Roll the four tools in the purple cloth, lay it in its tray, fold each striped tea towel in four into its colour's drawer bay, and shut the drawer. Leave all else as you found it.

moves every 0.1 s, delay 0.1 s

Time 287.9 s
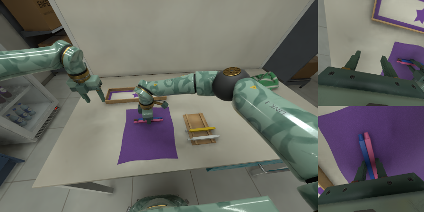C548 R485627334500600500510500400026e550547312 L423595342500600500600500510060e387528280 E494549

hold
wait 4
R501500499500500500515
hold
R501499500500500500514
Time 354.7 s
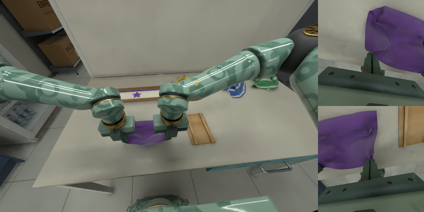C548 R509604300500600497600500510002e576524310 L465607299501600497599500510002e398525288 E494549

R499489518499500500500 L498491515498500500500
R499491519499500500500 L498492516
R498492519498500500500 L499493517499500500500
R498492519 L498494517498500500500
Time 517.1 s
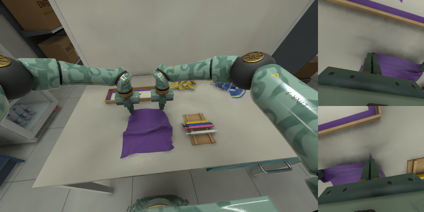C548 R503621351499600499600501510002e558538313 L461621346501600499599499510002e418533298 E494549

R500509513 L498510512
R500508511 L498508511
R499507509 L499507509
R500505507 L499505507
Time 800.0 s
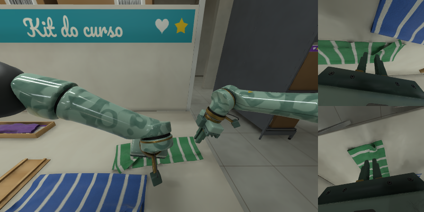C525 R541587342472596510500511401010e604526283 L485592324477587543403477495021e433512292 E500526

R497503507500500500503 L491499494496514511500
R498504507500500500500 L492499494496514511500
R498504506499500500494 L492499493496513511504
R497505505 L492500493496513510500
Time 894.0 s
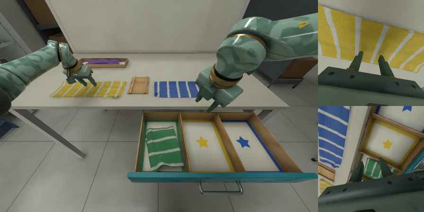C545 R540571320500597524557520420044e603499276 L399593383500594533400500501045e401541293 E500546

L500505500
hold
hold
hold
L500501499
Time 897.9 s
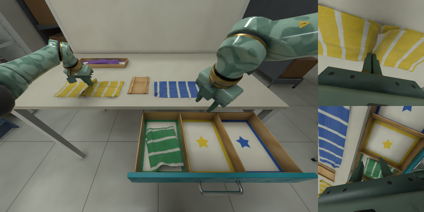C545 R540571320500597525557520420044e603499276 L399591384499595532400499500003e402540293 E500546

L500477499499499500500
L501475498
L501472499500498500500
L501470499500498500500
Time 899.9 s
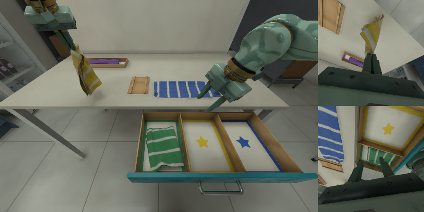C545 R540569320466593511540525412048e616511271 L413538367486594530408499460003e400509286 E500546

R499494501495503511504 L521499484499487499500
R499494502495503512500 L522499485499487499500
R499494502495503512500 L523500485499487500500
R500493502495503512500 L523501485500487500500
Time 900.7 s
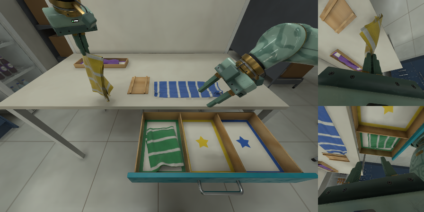C545 R539564323437578502524522405056e622521268 L433538355476595522431499428003e405506287 E500546

R498492503495503512500 L530500485500487500500
R498492503495503512505 L532501485500487500500
R498491503495502512500 L533502485500487500500
R498491504495503512500 L533502485500487500500
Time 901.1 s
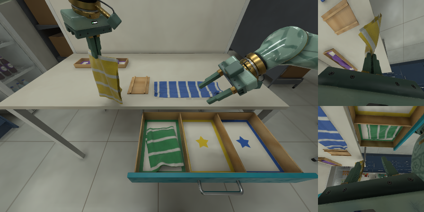C545 R538561324426567499517518403061e623524268 L445539350472594517444499417003e410504289 E500546

R498490504495503512500 L535502485500487500500
R498490504495503512506 L538503485499486499500
R498490504495503511500 L540503486499486499500
R498489504495503511500 L540503487500487500500e534494504
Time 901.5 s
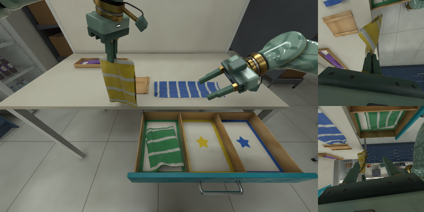C545 R537557326416553498511513401067e624528267 L460540344470595511462499407003e421503292 E500546

R497489503495503512500 L541503486500487500500
R498489503495503512506 L543502485500487500500
R498489504495503512500e501504499 L544503486500487500500
R498488504495503512503e501505499 L544504487500487500500
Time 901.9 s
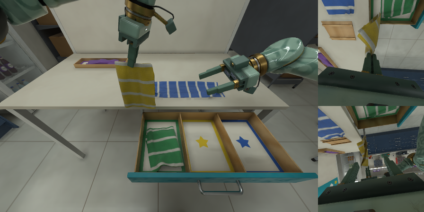C545 R536552328408538498505507400073e625532267 L478542339467594505481499402003e436501293 E500546

R497488503495503512500e501507499 L545505486500487499500e543501496
R498490503495503511500 L543506486501488499500
R499493502497502507500 L528503491501492500500
R500497501
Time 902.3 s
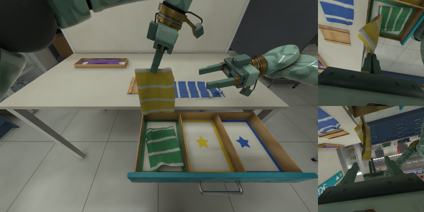C545 R535548330403522500500500400076e625534267 L497544333467594499499499400003e456503292 E500546

hold
hold
hold
hold
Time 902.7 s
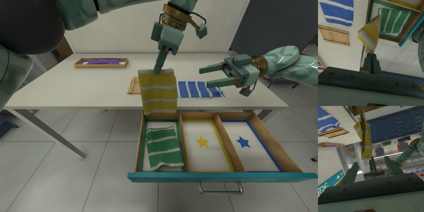C545 R535548330402522500500500400076e625535267 L497544333467594499500499400003e457503292 E500546

hold
L499499500
hold
hold
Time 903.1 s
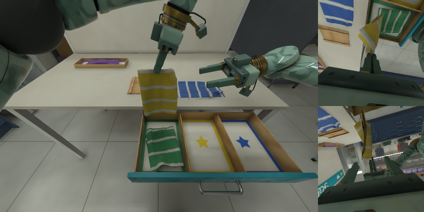C545 R535548330402522500500500400076e625535267 L497544333467594499500499400003e457503292 E500546

hold
hold
hold
hold
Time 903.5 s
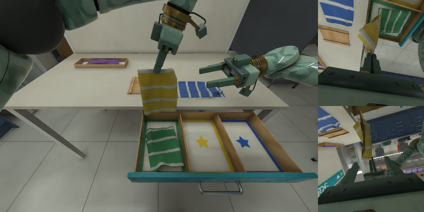C545 R535548330402522500500500400076e625535267 L497544333467594499500499400003e457503292 E500546

hold
B500497500
B500489500
B500478500
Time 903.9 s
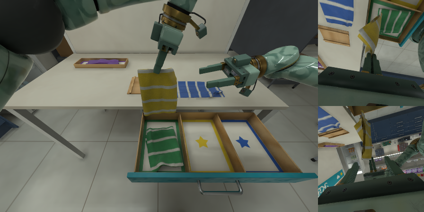C545 R535548330403522500500500400076e625535267 L497544333467594499500499400003e457503292 E500546

B500467499
B500458499
B500451500
B501446500
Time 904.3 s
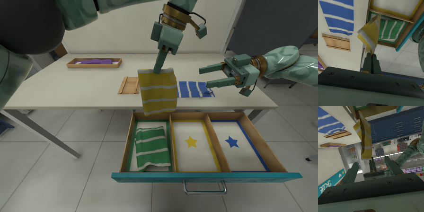C545 R535548330403522500500500400076e623534267 L497544333467594499500499400003e454503292 E500546

B501444499
B500445499
B500447499
B500453499
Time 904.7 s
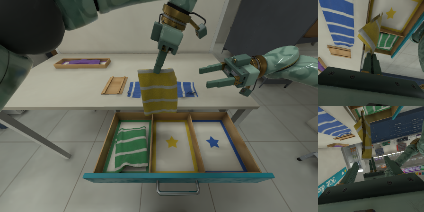C545 R535548330402522500500500400076e625535267 L497544333467594499500499400003e457503292 E500546

B500461499
B500470500
B500481500
hold
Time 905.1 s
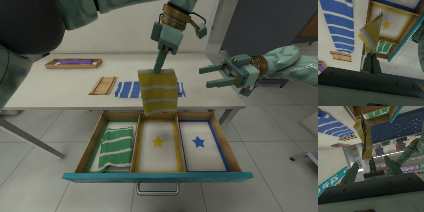C545 R535548330402522500500500400076e624535267 L497544333467594499500499400003e455503292 E500546

hold
hold
hold
hold
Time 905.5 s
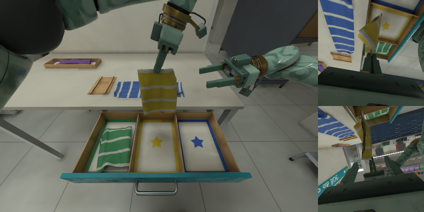C545 R535548330402522500500500400076e625535267 L497544333467594499500499400003e457503292 E500546

hold
hold
hold
hold
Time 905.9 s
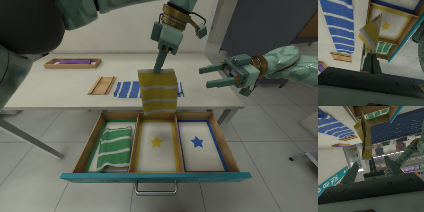C545 R535548330403522500500500400076e625535267 L497544333467594499500499400003e457503292 E500546

hold
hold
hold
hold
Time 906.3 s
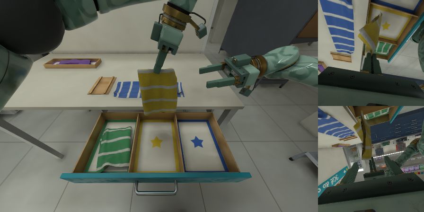C545 R535548330403522500500500400076e625535267 L497544333467594499500499400003e457503292 E500546

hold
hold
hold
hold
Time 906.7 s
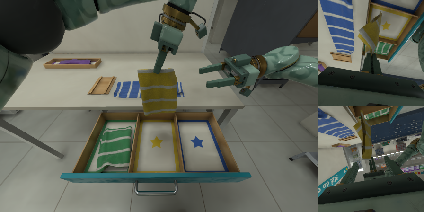C545 R535548330403522500500500400076e625535267 L497544333467594499500499400003e457503292 E500546

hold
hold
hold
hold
L498505501
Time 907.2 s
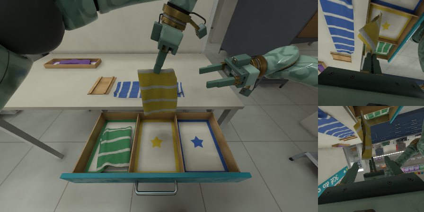C545 R535548330403522500500500400076e625535267 L497544333467594499500499400003e457503292 E500546

L496512503
L495519504
L494523505
L494525505501499500500
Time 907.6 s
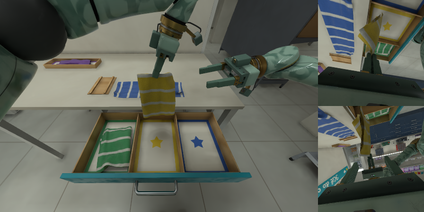C545 R535548330403522500500500400076e625534267 L495550335467594499500499400003e455506294 E500546

L494527505
L495527503
L497526502500500499500
L499525500
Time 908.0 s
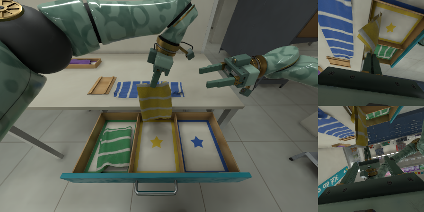C545 R535548330403522500500500400076e625534267 L493562337467594500500500400003e450513297 E500546

L500525499
L500523497
L501520495
L500514491501500500500
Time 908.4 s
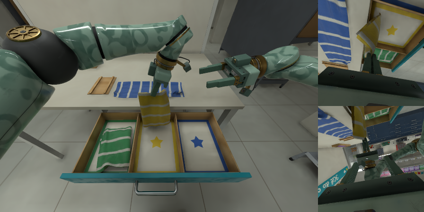C545 R535548330403522500500500400076e625534267 L493573336468595499500500400003e448520300 E500546

L500510487502500500500
L499507483502500500500
L500507481502499500500
L501506479503499500500
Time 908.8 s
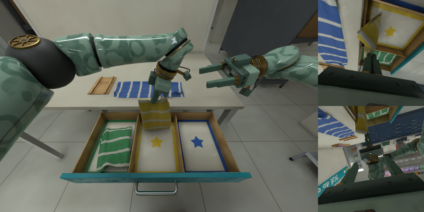C545 R535548330402522500500500400076e625534267 L493577331468595502500503400003e445523301 E500546

L501506478503500500500
L500506477503500500500
L499507476503500500500
L499509475503500500500
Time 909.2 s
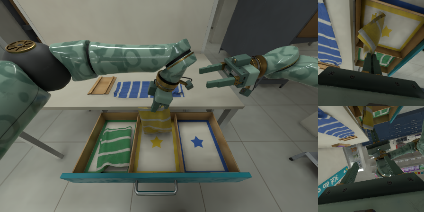C545 R535548330402522500500500400076e625535267 L493580322468594507500508400003e441525302 E500546

L499511475503499500500
L500513475503499500500e498506501
L500514476503500500500
L500516476503500500500
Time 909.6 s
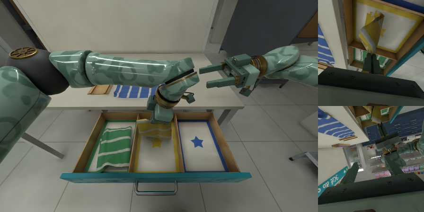C545 R535548330403522500500499400076e625534267 L493585311468594512501513401003e439528302 E500546

L500519476503500499500
L500520477
L500522478501500499500
L500526478501500498500
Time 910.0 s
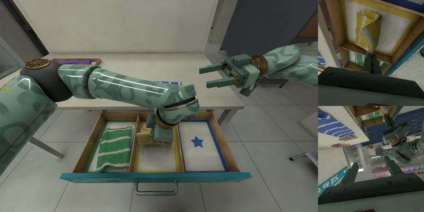C545 R535547330403522500500500400076e625534267 L493594302469594515501516401003e439534303 E500546

L500529480500501497500
L500527483500501497500
L501521487500500498500
L501511493
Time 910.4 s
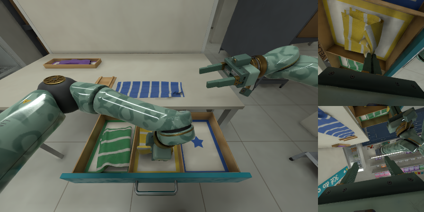C545 R535548330403522500500500400076e625534267 L493605294472595516500517401003e439544303 E500546

hold
L500500499
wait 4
L500503496
L501506492500500499500
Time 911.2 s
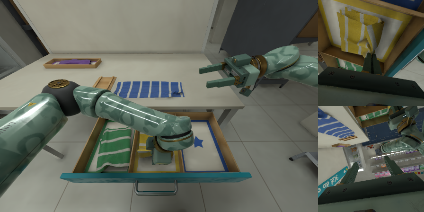C545 R535548330403522500500500400076e625534267 L494607293472595516500517401003e440547302 E500546

L501509488
L501511488500500498500
L501513490500500498500
L500515491500500498500
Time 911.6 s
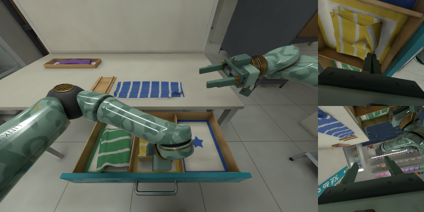C545 R535548330403522500500500400076e625534267 L494611289474595516500517401003e440550302 E500546

L500515493499501497500
L500514495
L499513497499500498500
L500512498499500498500
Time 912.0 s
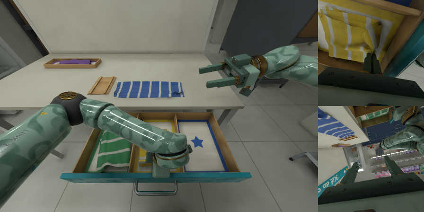C545 R535547330403522500500500400076e625534267 L494618286477596515500515401003e439557301 E500546

L500510498499500498500
L500507499499500499500
L500504499
hold
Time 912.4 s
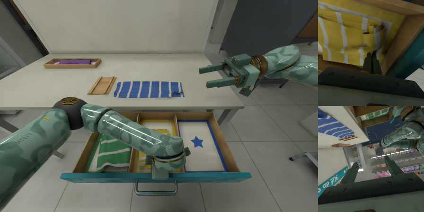C545 R535547330403522500500500400076e625534267 L494622285479597513501514401003e437559300 E500546

hold
hold
L500500499498500499500
L500499497496500499514
L499499496495500499504
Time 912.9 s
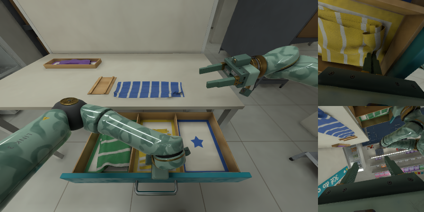C545 R535548330402522500500500400076e625535267 L494622285480597512500512401003e437559300 E500546

L499498496495500498500
L500497496496500498506
L500497496496500499513
L500498498497500499500
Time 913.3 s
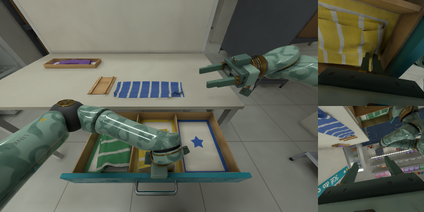C545 R535547330403522500500500400076e625534267 L494621283482598505501505400018e435561300 E500546

L500497499498500499500
L500494499
L500490499
L501486499
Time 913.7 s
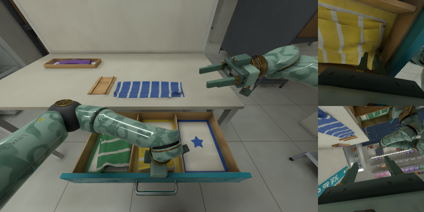C545 R535547330403522500500500400076e625534267 L494619283483598503501503400018e434561300 E500546

L501482499500500500505
L501479499
L501478500
L500476501500501500500
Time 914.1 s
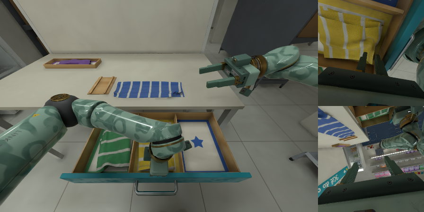C545 R535547330402522500500500400076e625534267 L495610283483598503501503400023e434555301 E500546

L499472503501503499500
L498469506501505499500
L498468509502507499503
L498469512502507499500
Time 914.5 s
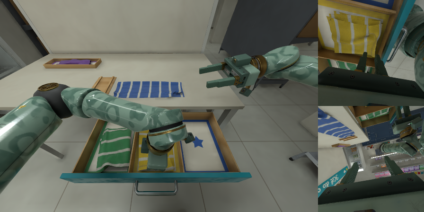C545 R535547330402522500500500400076e625534267 L494599285484599505495504400024e433548302 E500546

L497471513502508499500
L494475514501509499500
L492478516502511499505
L488480520502512499500
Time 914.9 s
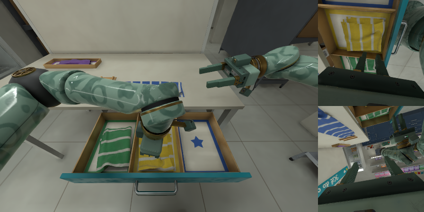C545 R535548330402522500500500400076e625535267 L492587292487599510480507402031e428536302 E500546

L485480522502514500504
L483480526502515500500
L481481528503516500503
L480482529503517500500
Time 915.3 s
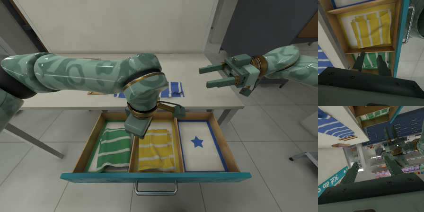C545 R535547330402522500500500400076e625535267 L486579301490598514462510408038e420530300 E500546

L480483528503517500503
L480484527503515501500
L481487524503514501500
L483489521503513501500
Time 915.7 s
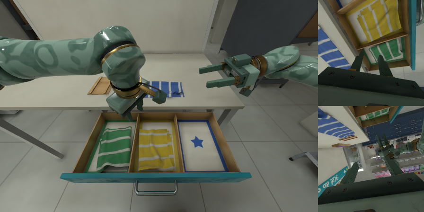C545 R535547330402522500500500400076e625535267 L477573313494598520442513420041e409524296 E500546

L485491517502511501503
L489493512502507501500
L493495507501504501500
L496497503501502500500
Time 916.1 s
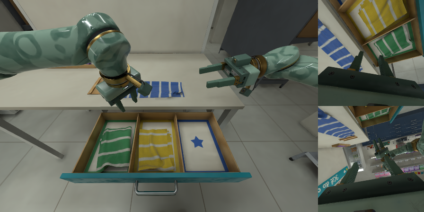C545 R535547330403522500500500400076e625534267 L472569320496597523431514429044e403522292 E500546

hold
hold
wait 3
L501500499
hold
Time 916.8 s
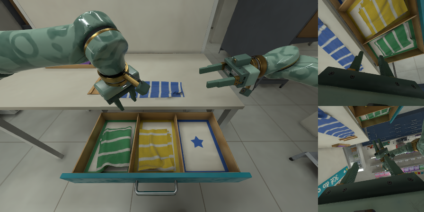C545 R535547330403522500500500400076e625534267 L471569320496597524430515430044e402522292 E500546

hold
hold
B500496500
B500487500
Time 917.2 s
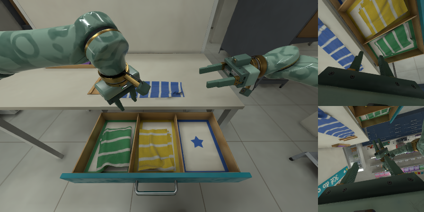C545 R535547330403522500500500400076e625534267 L471569320496597524430515430044e402522292 E500546

B500475500
B501464500
B501454500
B500447500
